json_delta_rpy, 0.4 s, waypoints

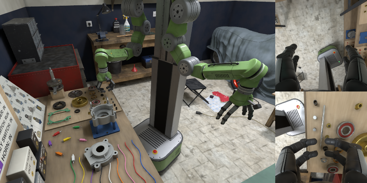R 379 -159 73, 0 0 -100, 97 -24 0, 17, tips 18 -17 131, 18 16 130, -18 16 130, -18 -16 130. L 114 572 127, 0 0 -100, 85 -53 0, 126, tips 18 74 147, 18 -74 147, -18 -74 147, -18 74 147. Base. Camera 864 680 645, -58 -62 -52, -73 69 -1

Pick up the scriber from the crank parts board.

{"right": {"position": {"x": 0.3, "y": -0.2, "z": -34.0}, "grip": 0.10, "thumb": {"thumb_x": 0.0, "thumb_y": 3.0, "thumb_z": -1.0}, "index": {"index_x": 0.0, "index_y": -3.5, "index_z": -1.5}, "middle": {"middle_x": 0.0, "middle_y": -3.5, "middle_z": -1.5}, "ring": {"ring_x": 0.0, "ring_y": 3.5, "ring_z": -1.5}}, "left": {"position": {"x": 0.1, "y": 0.1, "z": -0.3}}, "base": {"forward": 0.6, "left": -0.1, "turn_left": 0.0}}
